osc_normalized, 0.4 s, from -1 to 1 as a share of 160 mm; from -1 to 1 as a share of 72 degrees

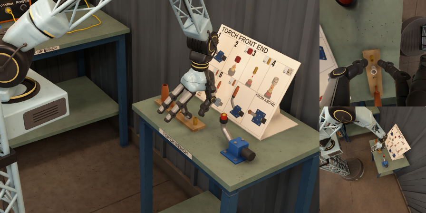R 648 -194 924, -5 1 -100, -94 33 5, 25, tips 0 -25 176, 30 125 157, 0 23 178, -30 125 157. Base. Camera -516 -1256 1880, 59 63 -51, 74 -68 1

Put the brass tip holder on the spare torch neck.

[0.002, -0.001, -0.114, 0.000, 0.000, 0.000, 0.70, 0.000, 0.000, 0.000, 0.000, 0.000, 0.000, 0.000, -0.013, 0.000, 0.000, 0.000, 0.000, 0.000, 0.000, 0.000]
